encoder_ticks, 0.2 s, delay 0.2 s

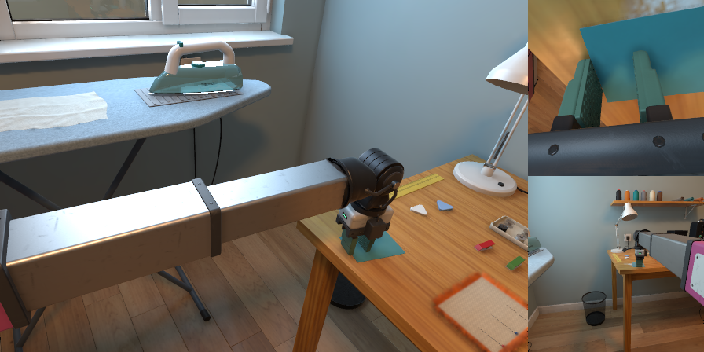R joints -39 92 226 208 0 -91 98, 699 615 765, 0 1 -100, 86 51 1, 30. Camera 576 1 1288, -12 83 -54, 97 21 9
1606,3092,226,208,2053,1012,3168,30

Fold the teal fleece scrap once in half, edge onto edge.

1605,3089,226,208,2052,1014,3169,26
